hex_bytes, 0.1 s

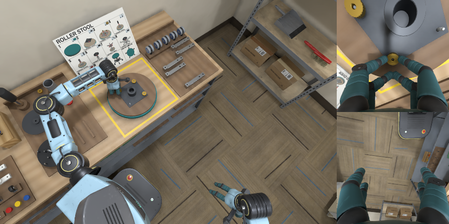R 309 813 -64, 0 100 0, -75 0 66, 112, tips 19 -66 131, 19 66 131, -19 66 131, -19 -66 131. L -219 1013 509, 0 100 0, 10 0 -99, 19, tips 19 17 130, 19 -18 131, -19 -5 126, -19 5 127. Base. Camera 1861, 8 93 35, 100 -9 0

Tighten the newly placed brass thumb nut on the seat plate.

8008008008008008000008008008008008008008008008008008008007FD7F07FB80B8038FAF76800800800800800800800800800800800800800800800
